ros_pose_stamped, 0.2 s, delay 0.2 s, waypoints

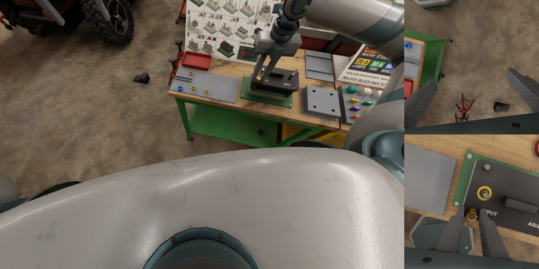R 486 -318 113, 0 0 -100, -27 -96 0, 27. L 657 267 294, 0 0 -100, 0 100 0, 128. Head -10 69. Camera 111 -10 553, 35 -6 -93, -17 -98 0
right_pose: {position: {x: 0.4865, y: -0.3180, z: 0.1135}, orientation: {x: 0.990, y: -0.139, z: 0.000, w: 0.002}}
right_gripper: {position: 0.0273}
left_pose: {position: {x: 0.6570, y: 0.2673, z: 0.2942}, orientation: {x: 0.000, y: -1.000, z: -0.001, w: 0.001}}
left_gripper: {position: 0.1280}
head: {pan: -0.176, tilt: 1.201}

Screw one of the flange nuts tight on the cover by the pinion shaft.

right_pose: {position: {x: 0.4865, y: -0.3183, z: 0.1135}, orientation: {x: 0.992, y: 0.126, z: -0.001, w: 0.001}}
left_pose: {position: {x: 0.6569, y: 0.2679, z: 0.2941}, orientation: {x: 0.000, y: -1.000, z: -0.001, w: 0.001}}
head: {pan: -0.186, tilt: 1.192}
